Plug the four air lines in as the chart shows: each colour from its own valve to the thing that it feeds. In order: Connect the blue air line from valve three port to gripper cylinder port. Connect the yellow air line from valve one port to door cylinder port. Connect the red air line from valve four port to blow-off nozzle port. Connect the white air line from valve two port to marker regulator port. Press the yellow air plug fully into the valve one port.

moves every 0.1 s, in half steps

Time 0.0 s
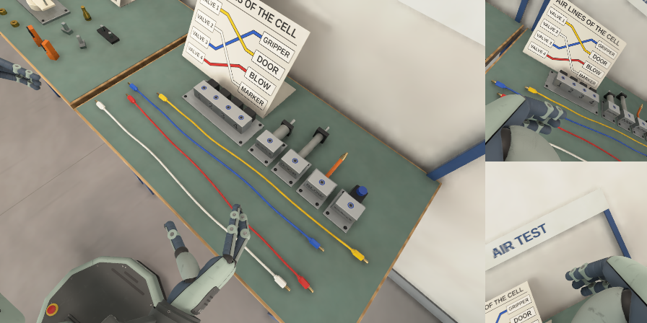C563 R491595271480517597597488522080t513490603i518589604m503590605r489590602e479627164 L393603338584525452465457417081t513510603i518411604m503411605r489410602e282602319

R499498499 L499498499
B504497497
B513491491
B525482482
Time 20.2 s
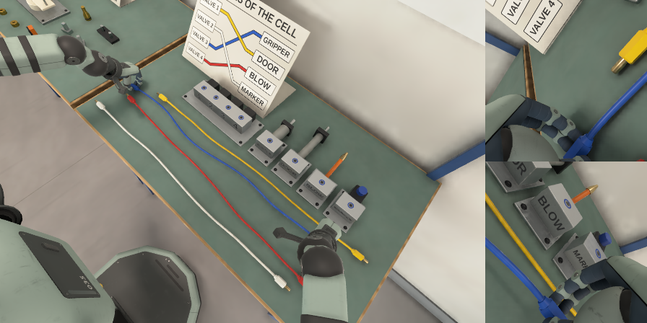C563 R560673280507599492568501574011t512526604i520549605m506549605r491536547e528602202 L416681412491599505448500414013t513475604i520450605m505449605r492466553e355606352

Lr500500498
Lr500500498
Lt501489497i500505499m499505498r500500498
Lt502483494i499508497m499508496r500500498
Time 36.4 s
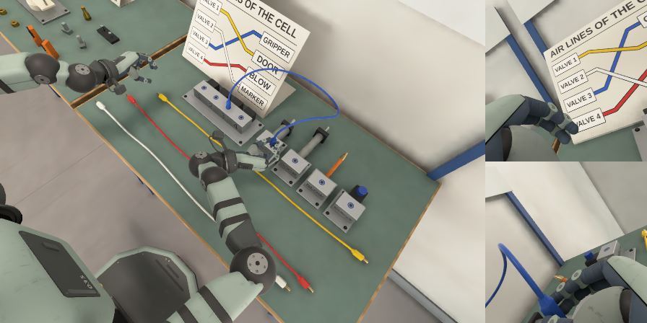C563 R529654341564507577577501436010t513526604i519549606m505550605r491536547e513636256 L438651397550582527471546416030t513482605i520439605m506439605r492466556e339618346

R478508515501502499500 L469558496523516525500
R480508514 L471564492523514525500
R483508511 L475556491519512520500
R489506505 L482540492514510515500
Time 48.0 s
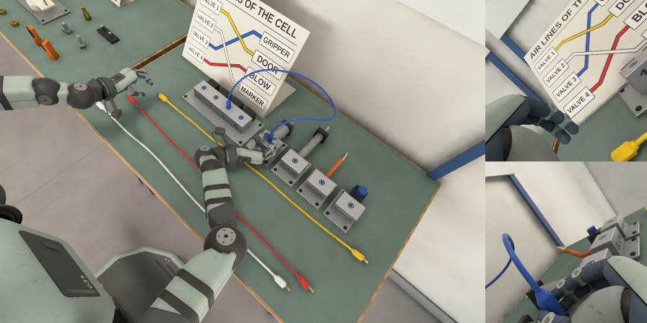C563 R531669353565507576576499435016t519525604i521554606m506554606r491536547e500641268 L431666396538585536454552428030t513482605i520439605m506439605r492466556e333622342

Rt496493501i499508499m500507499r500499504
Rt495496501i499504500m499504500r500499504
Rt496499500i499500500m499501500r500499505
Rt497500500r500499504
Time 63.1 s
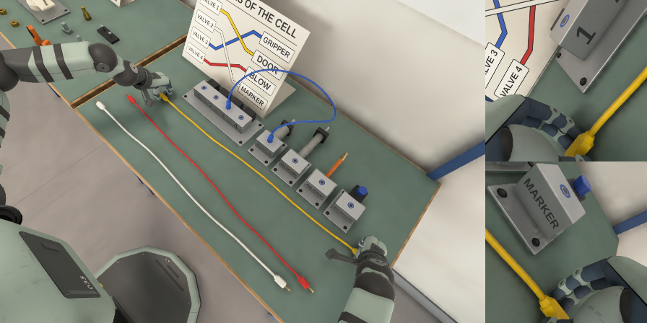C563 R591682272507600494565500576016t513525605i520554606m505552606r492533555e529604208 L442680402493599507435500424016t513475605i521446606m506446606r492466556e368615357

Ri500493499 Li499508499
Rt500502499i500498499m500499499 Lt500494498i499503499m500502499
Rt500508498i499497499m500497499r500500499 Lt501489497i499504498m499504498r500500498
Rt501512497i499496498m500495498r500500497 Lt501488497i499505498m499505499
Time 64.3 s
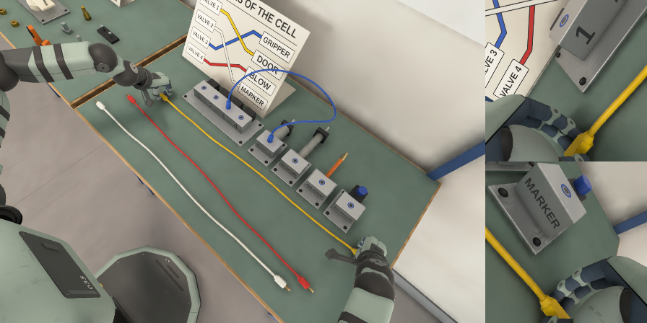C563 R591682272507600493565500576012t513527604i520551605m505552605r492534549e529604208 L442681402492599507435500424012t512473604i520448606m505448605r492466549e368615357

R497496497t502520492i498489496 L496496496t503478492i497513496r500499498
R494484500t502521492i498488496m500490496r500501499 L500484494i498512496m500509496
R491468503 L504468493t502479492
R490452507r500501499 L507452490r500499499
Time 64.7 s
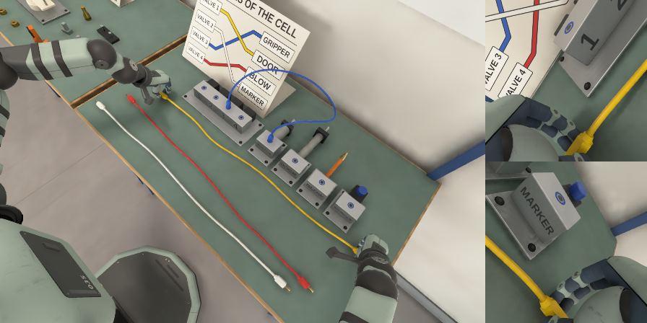C563 R590677272507600493565501576011t512527604i520550605m506551605r492535548e528602207 L443676401492599507435500424011t513472604i520449606m505449604r492465548e368613357

R490458504 L506458492
hold
L499496499
hold
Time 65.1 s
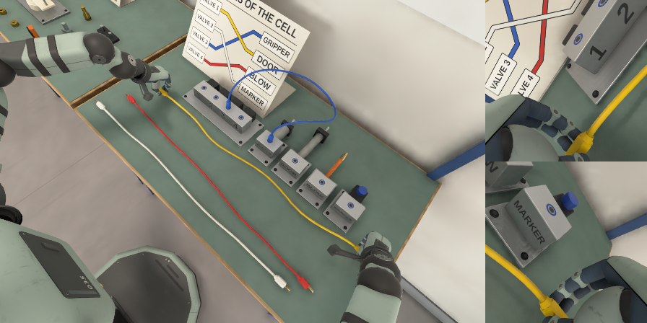C563 R589674273507600493565501576011t512527604i520550605m506551605r492536547e528600207 L443672400492599506435500424011t512472604i520449606m505449604r492464547e369611356

hold
R497484503504502504500 L501488499499496496500
R495468510510506513500 L504478502496492490500
R495450515516508520500 L506466503495488483500
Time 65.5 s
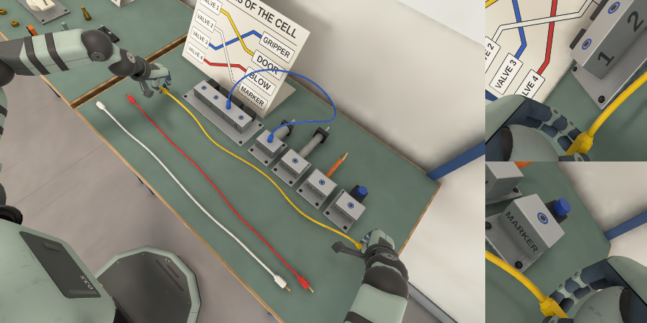C563 R589669274500600497567502574011t512527604i520550605m506551605r492536547e528599207 L444669401496600504438501421011t512472604i520449606m506449604r492464547e369610356

R495440521521512525500 L507458507494484479500e494502500
R494434522522514529500 L508454506492482477500
R495434521523512530500 L507456507492480477500
R495436521522512529500 L507454507492480477500
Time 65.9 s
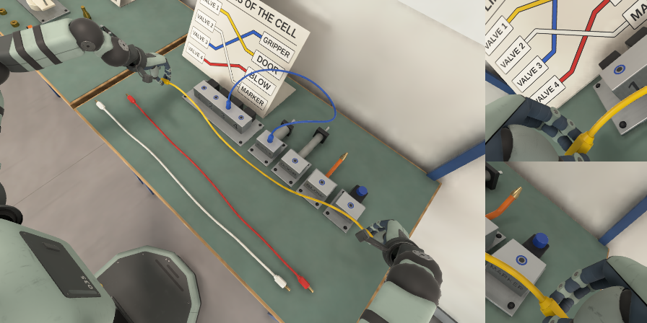C563 R587655280480597515573505568011t512527604i520550605m506551605r492536547e527597209 L447660402513599500450506413011t512472604i520449606m506449604r492464547e366610356

R495438521522512529500 L508454506492480477500
R494436522523512528500 L508454506492482477500
R494438520523514528500t504521492i499490496m499490495r500501499 L508454506492482477500
R492438521522514529500 L508454506492480477500
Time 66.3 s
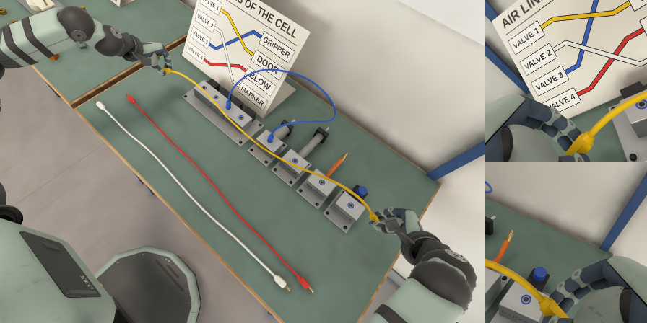C563 R586642285463587533578511561011t513527605i520550605m506551605r492536547e526596213 L450650404530595497464508407011t512472604i520449606m506449604r492464547e365608355

R491442522523512530500 L508454506492480477500
R482458531525512529500 L508456506494482479500
R472476537523514528500 L508456506494482476500
R465488544522514529500 L510456505494482476500
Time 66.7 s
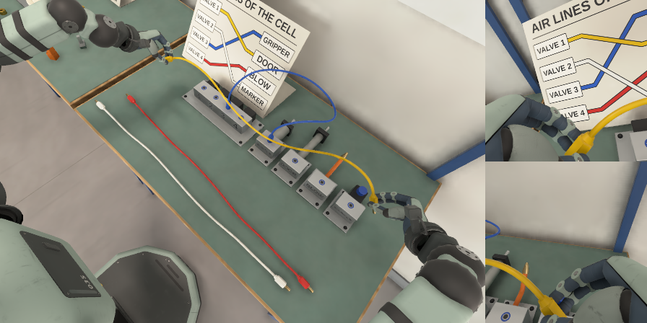C563 R581634294449570550581518556011t514526605i521550605m506550604r492537546e527597215 L452641405546589497479508403011t512472604i520449606m506449604r492464547e364607355

R460494548522512529500 L508456503492480477500
R459498550523512528500m499492497 L510464502492480477500
R459496550525514529500 L511478500492482477500
R460496548525514529500 L513488499492482477500
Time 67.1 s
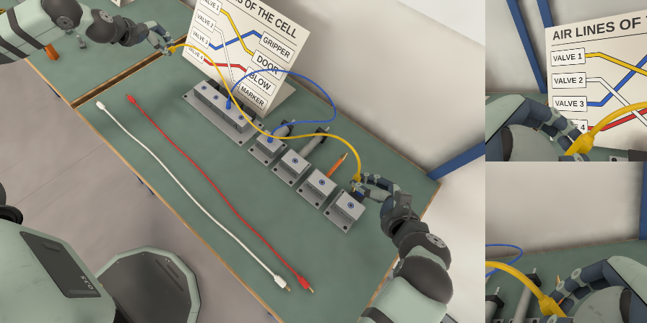C563 R573632305442548566581527552011t514526605i521550605m506550604r492537546e529603211 L455634406561579499494504400011t512472604i520449606m506449604r492464547e364606355

R459496550523512528500e510548493 L513494496492482477500
R459500547521514525500 L513496496494482476500e505518506
R459504541518518519500 L513498496492480477500
R458512534514526506500 L513496496492480477500m499508498r500499500
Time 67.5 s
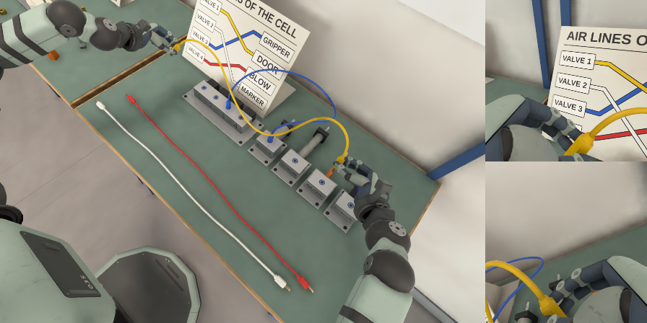C563 R564633316445529578582533546011t514526605i521550605m506550604r492537546e530612208 L459633406573568505509498400011t512472604i520449606m506448604r492464547e364609355

R458518526509532495500 L516494493494482476500
R460522521506536489500t501522492 L514496495494482476500
R458524523505536487500 L513496496492482477500
R458528523503536486500 L514496498492482477500
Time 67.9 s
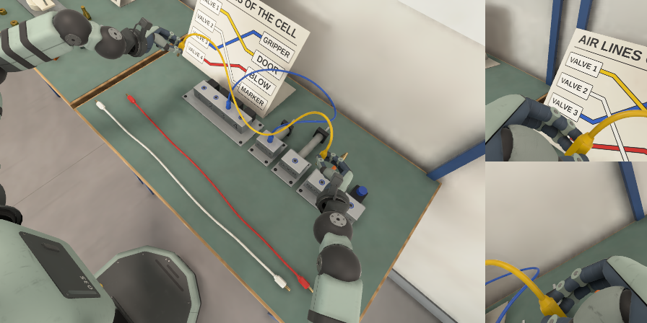C563 R556638321469529591594524524011t513527605i521550605m506550604r492537546e530617203 L463632406583555512521490403011t511472604i520449606m505448605r492464547e365610356

R461528523502536487500 L516500496494480479500
R460528524502538487500 L514502492496480479500
R461526523503538486500 L513508488501480480500
R463526519503538486500 L512524483506480483500
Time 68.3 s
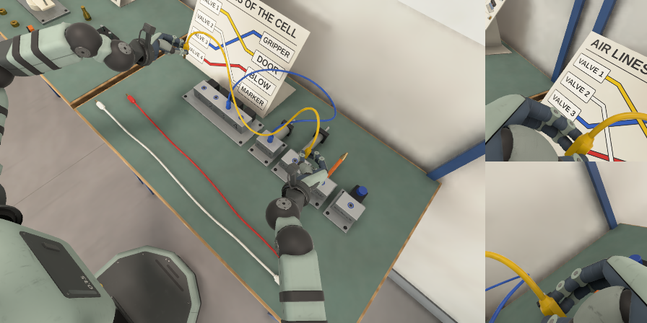C563 R549644327498529596599515498011t513527605i521550605m506550604r492537546e531619211 L466633404588542524533484407011t511472604i520449606m505448605r492464547e367612356

R470526515503538489500 L511536479513478488500
R481524509503538492500 L509544475517478489500
R491522503504538493500e488540563 L511544473519478491500m500509496
R493524498504538493500e486556560 L508546476516476491500
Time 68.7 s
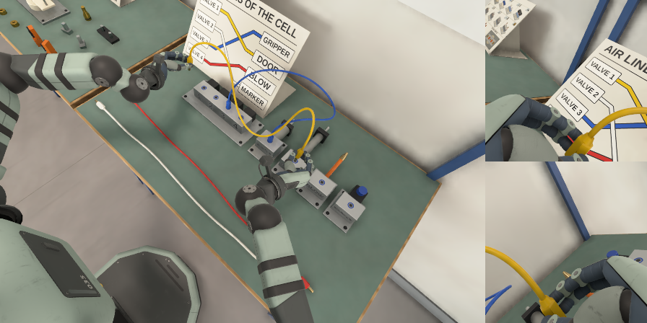C563 R547649328526526593595509471011t513527605i521550605m506550604r492537546e530624224 L468642401585531543547492412011t511472604i520449606m505448605r492464547e372617357

R496524498503538492500 L506546480516476491500
R496522501503540492500 L505546487516474491500
R494522500504538493500 L502544493513474490500
R493520498503530494500 L500536494509478492500
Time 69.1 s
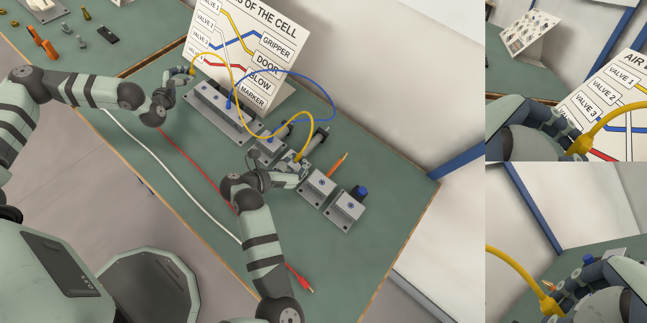C563 R547655329552522583584506446011t513527605i521550605m506550605r492537546e525637236 L469652399577521560562496422011t511472604i520449606m505448605r492464547e382625357

R496512498503522497500 L499524493507484493500
R497504497501512499500 L499512493
hold
hold
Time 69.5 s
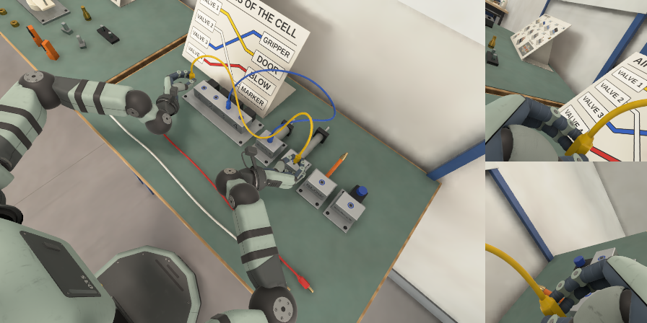C563 R546656328558521579580505440011t513527605i521550605m506550605r492537546e522640240 L469655399574518565566496425011t511472604i520449606m505448605r492464547e385629357

hold
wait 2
R500498497 Lt505479492
L500496497
R500498497
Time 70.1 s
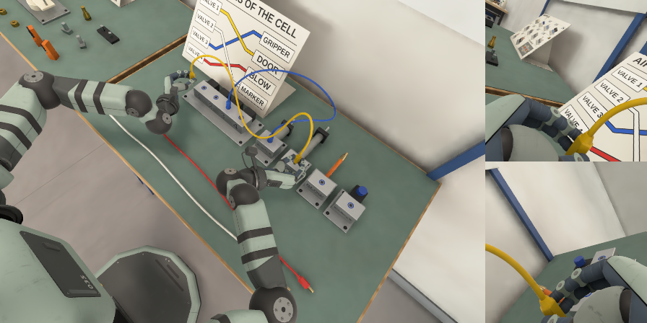C563 R547656328558521579580505440011t513527605i521550605m506550605r492537546e522640240 L469655399574518565566496425011t512472604i520449606m505448605r492464547e385629357

hold
L499498496
hold
R500502503500500497500 L504502499
R504508510502500496500 L513508505
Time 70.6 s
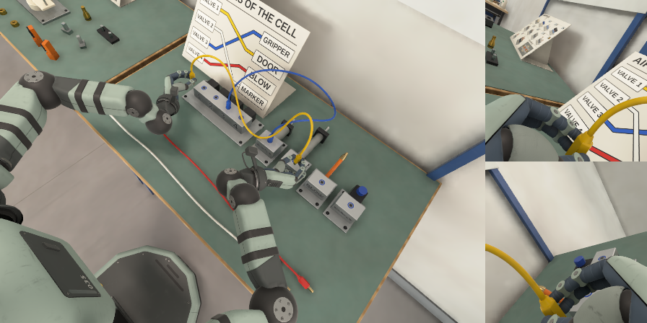C563 R547656329558520579580505440011t513527605i521550605m506550605r492537546e522639240 L469655399574518565566496425011t512472604i520449606m505448605r492464547e386629357

R509514519503500494500 L522514512
R512518524502500493500 L529520516
R511520523502500493500 L529520516
R508520517502500496500 L521522511501500501500
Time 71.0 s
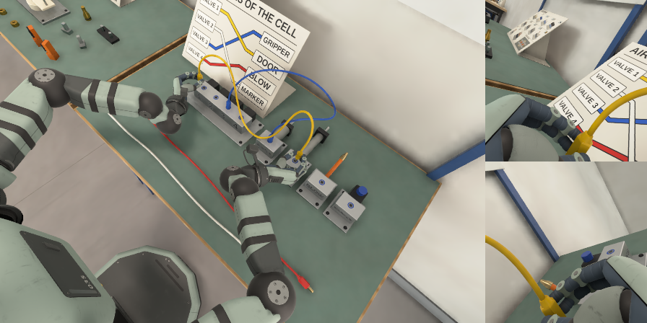C563 R549660334559516579580502440011t513527605i521550605m506550605r492537546e521635246 L475659403574518565566496425011t513472604i520449606m505449605r492464547e393626356

R503516509502500496500 L511518503
R499512501 L504512499
R499508499 L499508499
R500508497 L499508499
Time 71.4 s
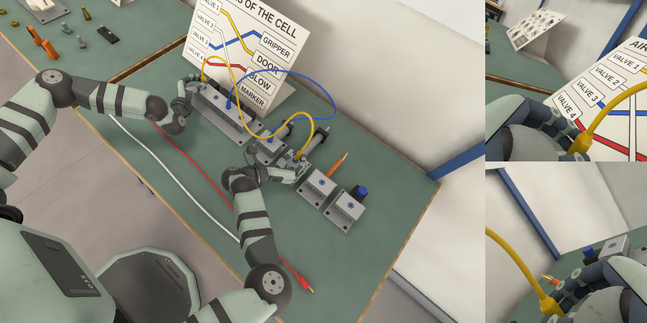C563 R550663335559514579580501440011t513527605i521550605m506550605r492537546e519634248 L477663404574518565566497425011t513472604i520449606m505449605r492464547e396626356

R497508497 L499508499t502479492m499509496
R497510497 L500510497
R499508499 L499506496
L499502496
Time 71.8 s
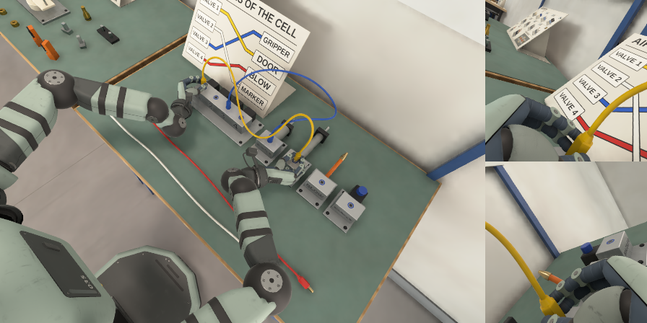C563 R550665335559515579580501440011t513527605i521550605m506550604r492537546e519635249 L477665404574518565566497425011t513472604i520449606m505449605r492464547e397626355

hold
Rt500522491m499492497
hold
hold
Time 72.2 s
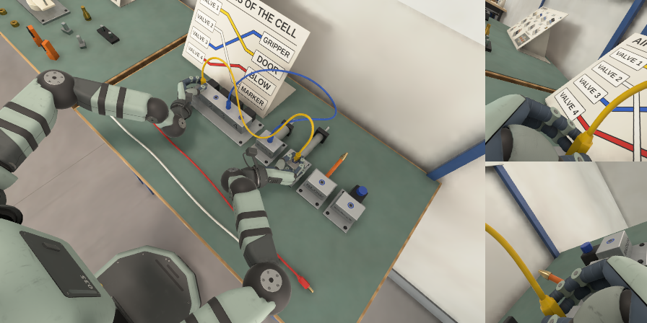C563 R550665335559515579580501440011t513527605i521550605m505550605r492537546e519635249 L477665404574518565566497425011t513472604i520449606m505449605r492464547e397626355

R500502497 L500502497
R500508497 L500506497
R500508497 L500508497
hold
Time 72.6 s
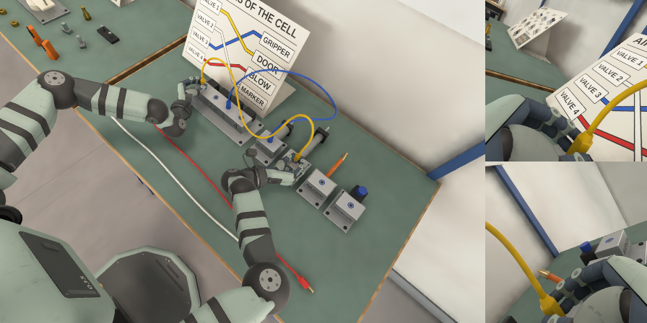C563 R550666335559514579580501440011t513527605i521550605m505550605r492537546e519635249 L477666404574518565566497425010t513472604i520449606m505449605r492464547e397626355

hold
R500506500 L501506499t501480492i498512495
R499508501 L503508497
R497512500 L503510497
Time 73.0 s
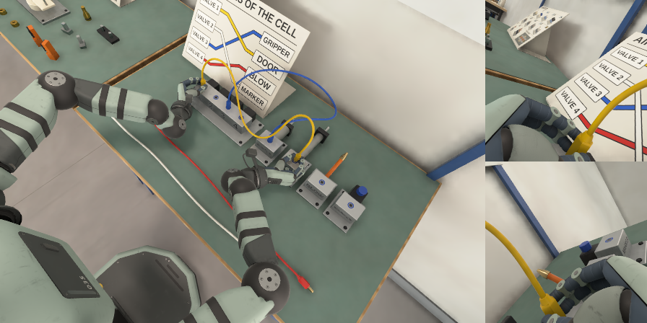C563 R550666335559514579580501440011t514527604i521551605m505551605r492537546e519635249 L477666403574518565566497425010t513472604i520449605m505449605r492464547e398626355

R497514500 L501510499
hold
R499508501
hold
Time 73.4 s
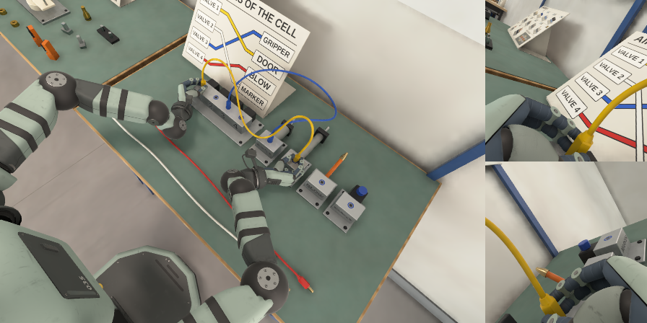C563 R550667335559514579580501440011t514527604i521551605m505551605r492537546e518635250 L477667403574517565566497425011t513472604i520449605m505449605r492464547e398626355

hold
R497510500t500525489i497487495m500490495 L503508497t501476490i497514495m500510496
R497512500t502534481i496482492m499484492r500500501 L503512497t503466482i496519492m499516492
R499514501t502535480i496481492 L502514496t503465481i496520491
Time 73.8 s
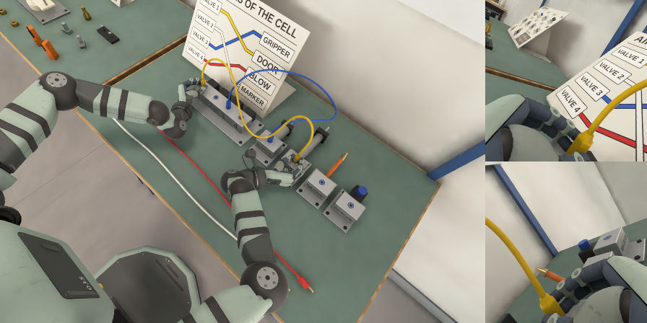C563 R549667335560514579580501440010t514528604i520551605m504550604r492537547e518635250 L477667404574517565567497426010t513471604i518448606m504449605r492464547e398627355

R497516503t502536480i496480491m500483492 L503516494i498522490m500517491
R497520503i497479490 L506520495m504515492
R497520503 L504516496i493519491
R498520504t500535480i494480491m498485493 L506514497
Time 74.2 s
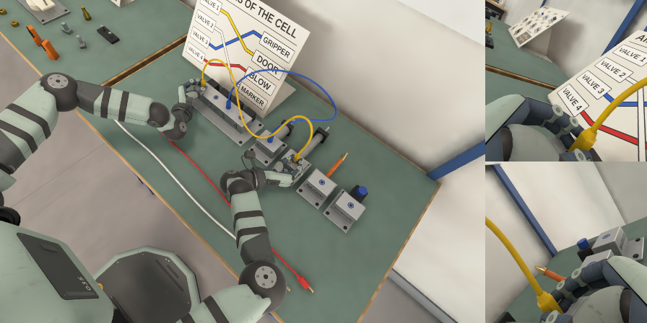C563 R549669335560513579580501440009t516528604i519551605m508549604r492537547e518636251 L477668403574517565567497426009t516471604i525450605m509449604r492464547e399627355

R497520506 L507518496
R497520506 L507518496
R498520504t498533481m495483491r500500499 L507520496
R498520504t496528485i496482492m495485492
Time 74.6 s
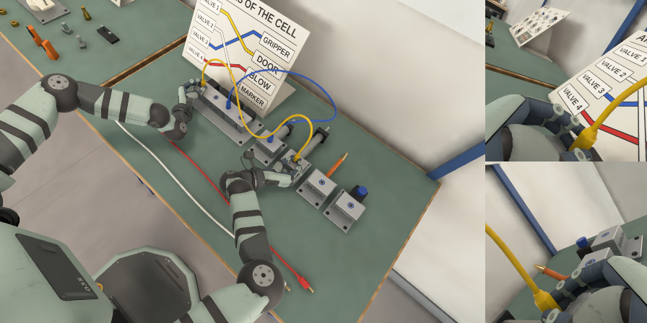C563 R549669335560513579580501439007t516531603i521551606m508551605r492537547e517636251 L477668403574516566567497426009t516470604i526449605m509449604r492464547e400627354

Rt495523490i497484494m496487494r500499500
Rt495517493i498486495m498489495r500499501 Lt502466479i490518492
Rt495512495i499489496m500492496r500499502 L506520497
Rt495507498i499493498m500495498r500499503
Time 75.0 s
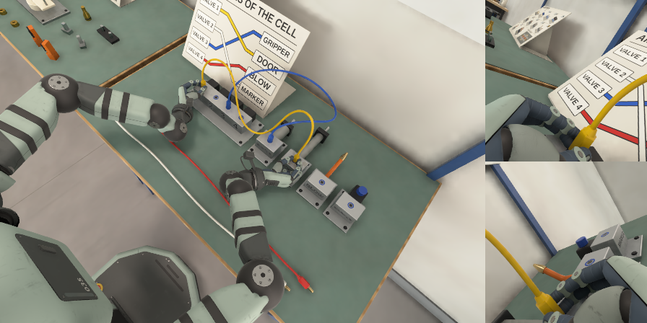C563 R549670335560513579580501440008t513530604i520551606m506551605r492536548e517636251 L477669403574516566567497426009t517469603i518447606m509448604r492464547e400627354

Rt497504499i500495499m499497499r500499503 Lt500468481i498523490
Rt497504499i500494498r500499503
Lt501468481i498522491
Rr500500502
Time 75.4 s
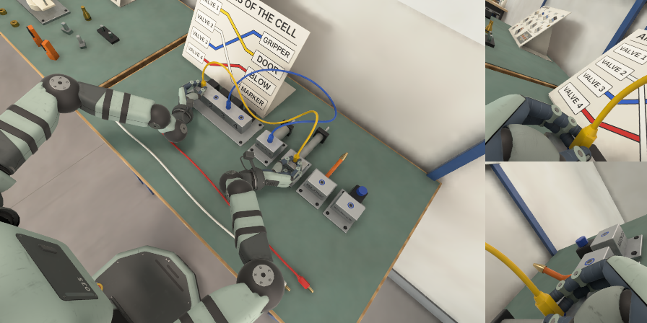C563 R549670335560513579580501440009t512529604i521551606m506551605r492534551e517636251 L477669403574517566567497426009t517469603i523447606m509448604r492464547e400628354

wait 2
L503514494t502467481i493523490
L503514492
L502516490
Rt499505498 L502518490
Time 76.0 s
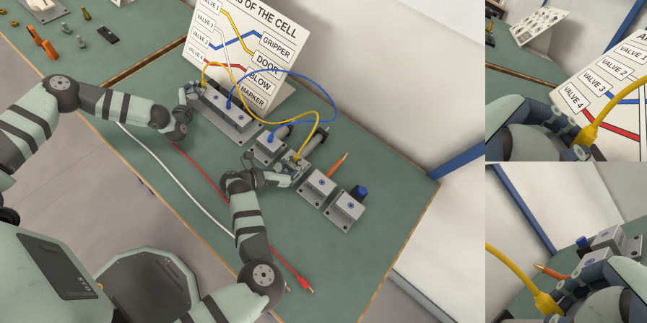C563 R549670335560513579580501439009t512529604i521551606m506551605r492535553e517636251 L477670402574517566567497426008t518467603i522446606m510447605r492464547e400628354

L503520494t502469481i494525488m494519490
L504522496
L504524496t500470481i495522490m494519490
L503526494
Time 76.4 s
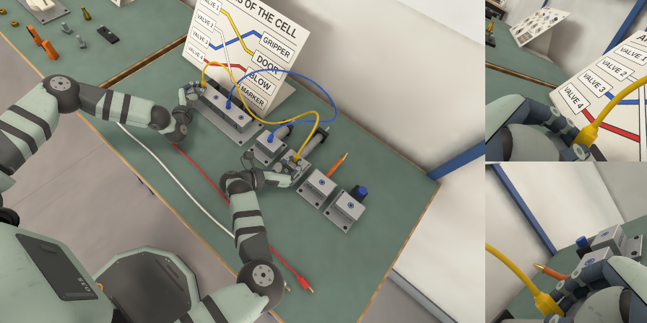C563 R549670335560513579580501440009t512529604i521551606m506551605r492535553e517636251 L477670402574516566567498426007t518467603i520446606m510447605r492464547e400628354

Rt500504499m499496498
hold
hold
R498510504 L502518496
R498504504 L501510499
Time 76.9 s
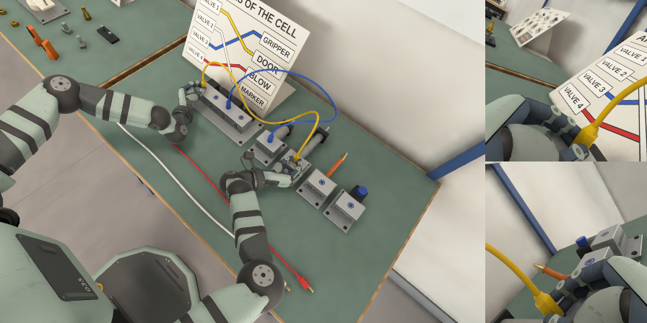C563 R549670335560513579580501440009t513529604i521551606m506551605r492535553e517636251 L477670402574516566567498426007t517466603i522446606m510446606r492464547e400628354

R500498503 L500500500
R500494503 L499494499
R500494503 L499494499
L499494499
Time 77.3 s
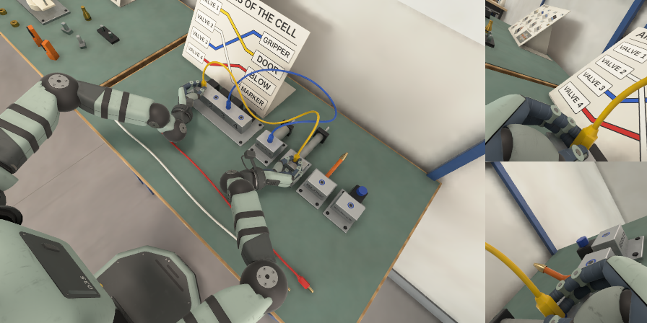C563 R549669335559515579580501440010t511528604i521551606m506550605r492535553e518636250 L477669402574518565566497425007t516466603i522447606m510447606r492464547e398628355

hold
Rt502505499
hold
L499498499
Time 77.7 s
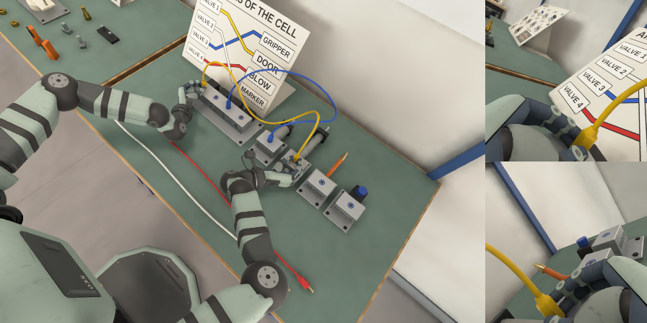C563 R549669335559515579580501440010t512528604i521551605m505550605r492535553e518636250 L477669402574518565566497425006t515466603i522447606m509447606r492464547e398628355

Rt502504499i499496499m500497499 Lt502476487i496516494m496515492
Rt501501500i500499500m500499500 Lt501491497i499505499m498505499
Rt500499500i500501500m500501500 Lt500501500i501500500m500499500
Li501499500
